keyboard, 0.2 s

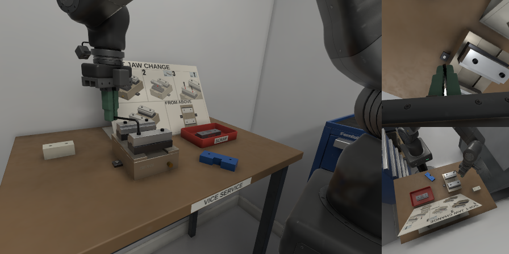R -189 132 455, -1 100 -1, 35 1 93, 4. Camera 265, 2 31 95, 100 -7 0

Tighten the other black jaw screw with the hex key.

> d8 w14 e11 x4
